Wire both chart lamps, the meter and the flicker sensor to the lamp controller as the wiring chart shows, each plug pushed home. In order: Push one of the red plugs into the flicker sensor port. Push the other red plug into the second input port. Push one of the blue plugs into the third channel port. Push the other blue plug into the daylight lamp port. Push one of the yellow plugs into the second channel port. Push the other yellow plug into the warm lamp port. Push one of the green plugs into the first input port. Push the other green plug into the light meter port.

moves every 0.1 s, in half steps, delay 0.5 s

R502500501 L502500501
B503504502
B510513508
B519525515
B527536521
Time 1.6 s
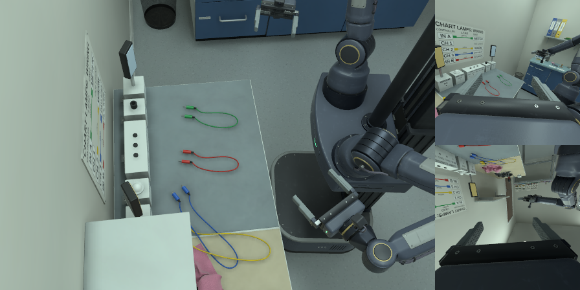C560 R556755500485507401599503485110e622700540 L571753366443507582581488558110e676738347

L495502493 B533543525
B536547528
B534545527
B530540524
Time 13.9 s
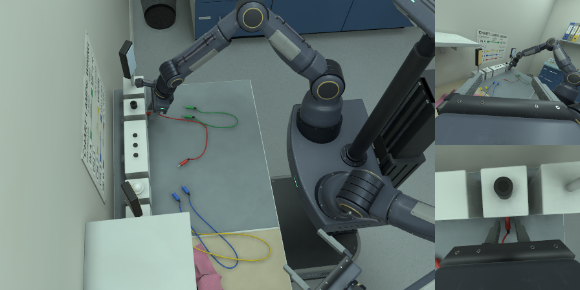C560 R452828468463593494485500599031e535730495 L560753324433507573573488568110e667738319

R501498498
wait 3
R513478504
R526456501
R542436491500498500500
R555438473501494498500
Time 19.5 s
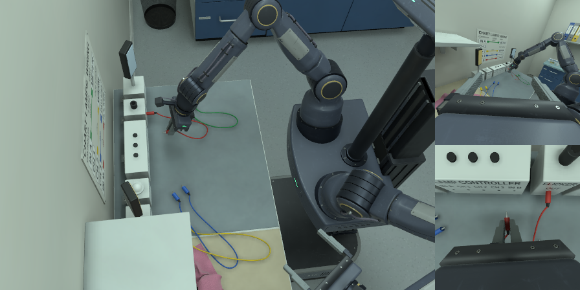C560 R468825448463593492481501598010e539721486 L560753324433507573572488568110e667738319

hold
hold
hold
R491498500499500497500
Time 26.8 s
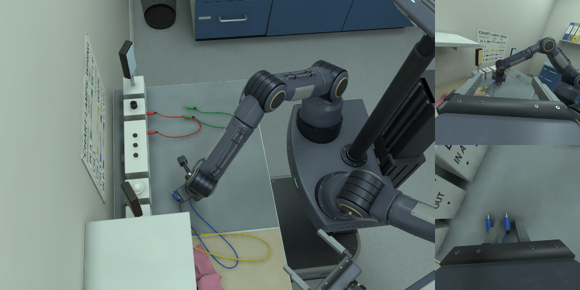C560 R486835396476593529578500562031e542735427 L560753324433507573573488568110e667737319

R500482504500496500500
R497460510500492500500e502474523
R494438522499484502500
R489434537500476500500
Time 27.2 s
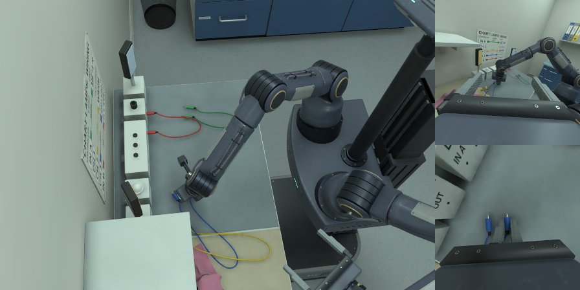C560 R486835396477593529578500562012e542734427 L560753324433507573573488568110e667737319

R482450560500462500500
R474474581500452500500
R471492593500446500500
R470498594498446499500
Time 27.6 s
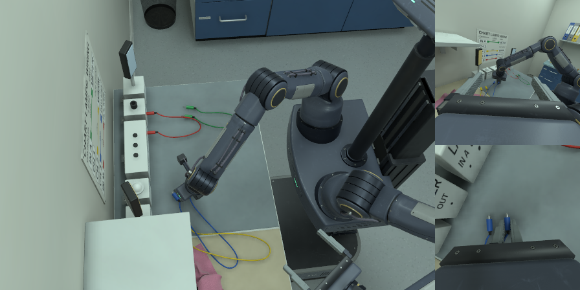C560 R486830397475593528576500566012e542730431 L560753324433507574573488568110e667737319

R471502597500446500500
R470502594500446500500
R467506588500446500500
R463510578500450500500
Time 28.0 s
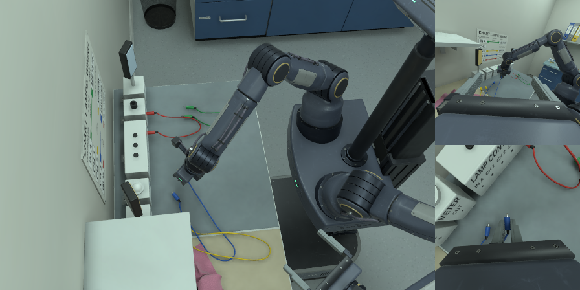C560 R481822410468593520553500585012e543719447 L560753324433507574573488568110e667737319

R458518555500460500500
R456520528500474500500
R463522509500484500500
R472516502500490500500
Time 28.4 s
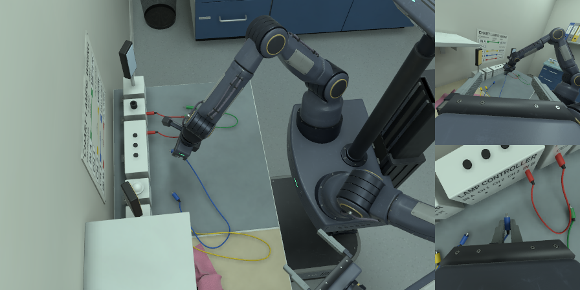C560 R475822430463593506517500599012e541717467 L560753324433507574573488568110e667737319

R487508500
R497502501499498502500
hold
hold
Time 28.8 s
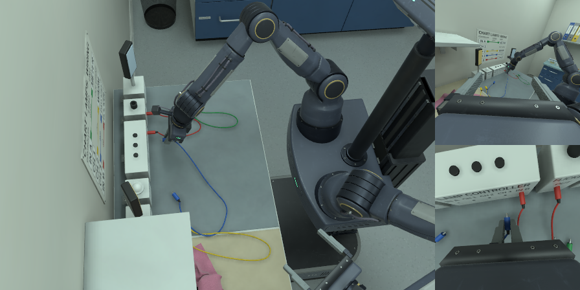C560 R466826439463593497491500600012e536723477 L560753324433507573572488568110e667737319

R488498501
R478498500499500502500e488516506
R478498500
R485498499
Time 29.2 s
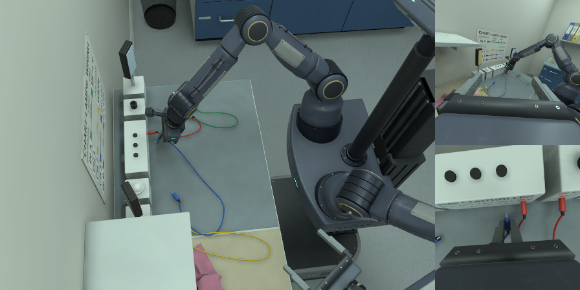C560 R463828439463593495488500599012e534724477 L560753324433507573573488568110e667737319

R491498500
R491498500
R491498500
R489498499
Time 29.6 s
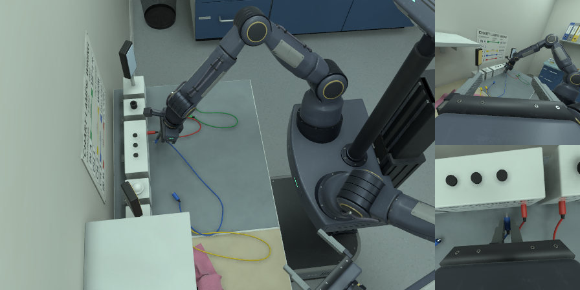C560 R460828439462592495488501599012e533727478 L560753324433507573573488568110e667737319

R487498500
R485498499
R482498500
R479498499
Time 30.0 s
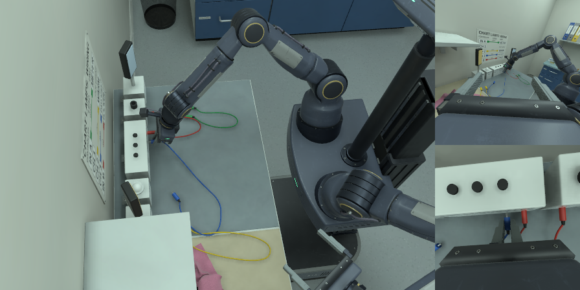C560 R458828439462592495488501599012e532728478 L560753324433507573573488568110e667737319

hold
hold
R497498501
R504498502
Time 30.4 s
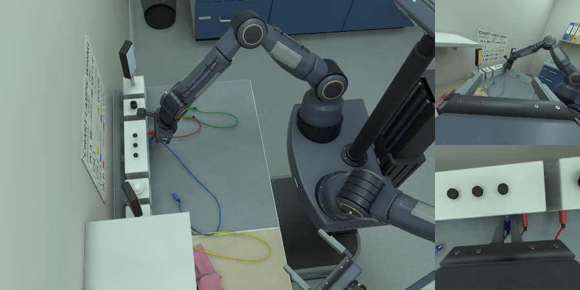C560 R456828438463593495488500599012e531729478 L560753324433507573573488568110e667737319

R505498503
hold
hold
R504498502500500500520
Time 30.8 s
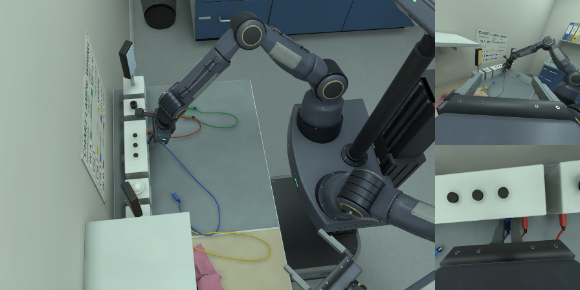C560 R455828438463593495488500599012e530730478 L560753324433507573573488568110e667737319

hold
hold
hold
hold
R502498501
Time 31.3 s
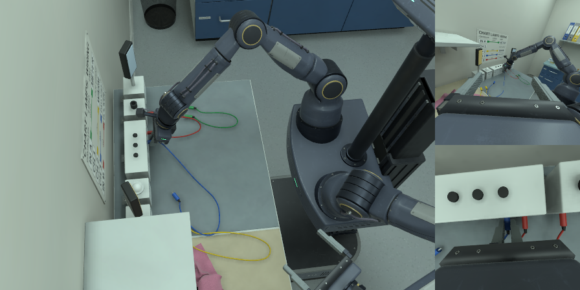C560 R455828438462592495488501599012e531729477 L560753324433507573572488568110e667737319

hold
hold
R512480503
R525460503
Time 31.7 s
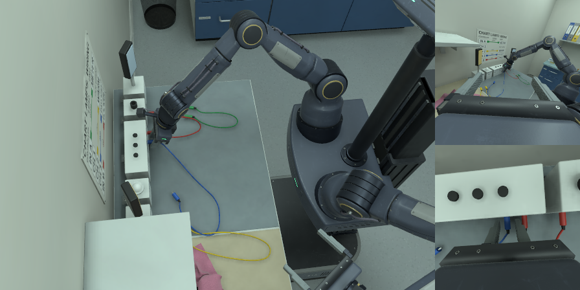C560 R456828438462592495488501599032e531729477 L560753324433507573573488568110e667737319

R538440496500506500500
R544436481500516500500
R543454447500536500500
R542478418501554498500e514486407
R538498398501564498500
R533502398500566500500
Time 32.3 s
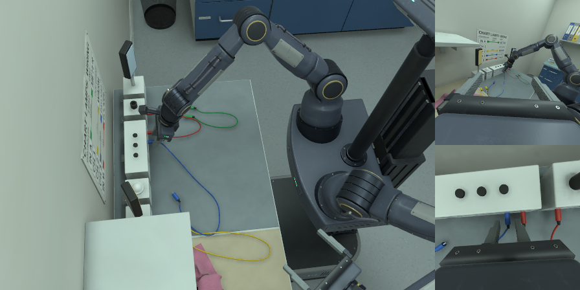C560 R460821438462592495489500599032e535723478 L560753324433507574573488568110e667737319

R534504397500566500500
R533504398500566500500
R532508405500560500500
R532510411500554500500
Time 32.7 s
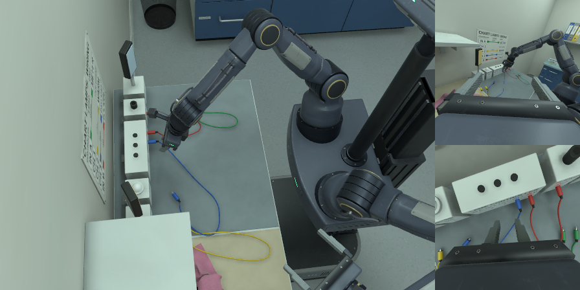C560 R468815423463593508522500597032e539719462 L560753324433507573572488568110e667738319

R529516425500542500500
R525522439500528500500
R518524458497516501500
R513520473497508501500
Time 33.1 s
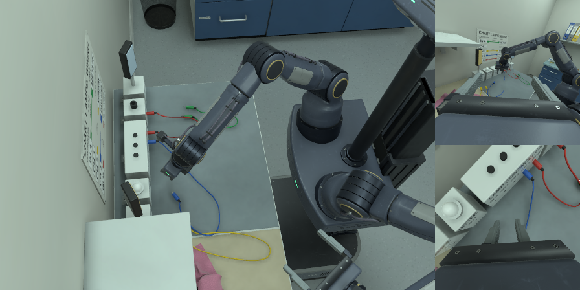C560 R474816402471593524564500577032e540727438 L560753324433507573572488568110e667737319

R508510488
hold
R502498501500500500500
hold
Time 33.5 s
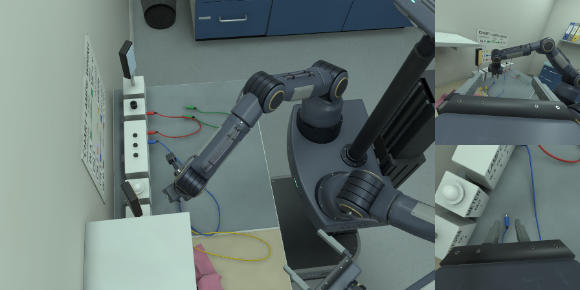C560 R479821388477593530580500560032e541737425 L560753324433507573572488568110e667737320

hold
R498514508500498500500
R496530513500496500500
R492542516500496500500
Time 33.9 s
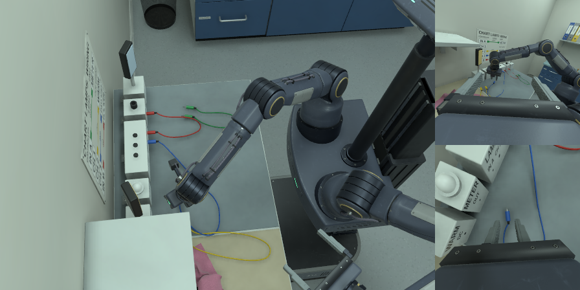C560 R480822387478593530581500559032e541739424 L560753324433507573573488568110e667737320

R492542516500496500500e484518506
R494536513
R497528510
R499518506
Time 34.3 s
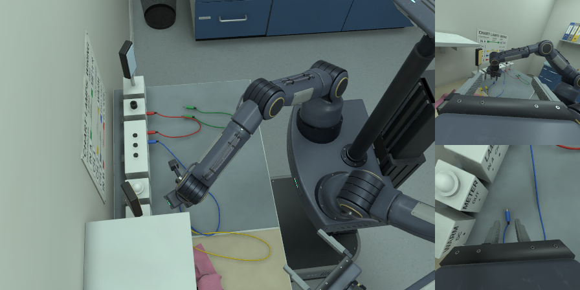C560 R480825387478593530580500560032e540740424 L560753324433507573573488568110e667737319

R499512506
R501506503
hold
hold
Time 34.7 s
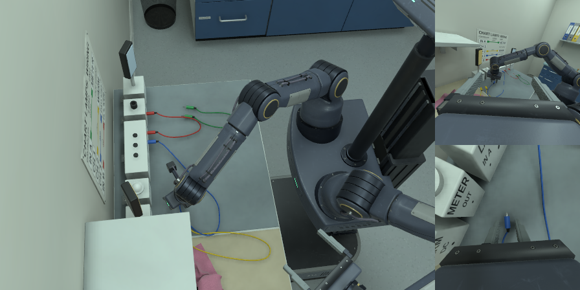C560 R478833390477593530579500561032e538743425 L560753324433507573573488568110e667737319

R501500503500500500468
hold
hold
hold
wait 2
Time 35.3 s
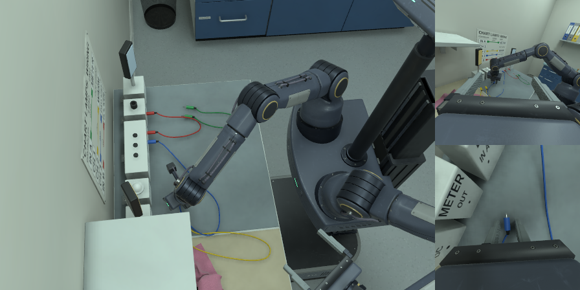C560 R478835390477593530579500561032e538744424 L560753324433507573573488568110e667737319

hold
hold
R501478507500494500500
R502454514500490500500
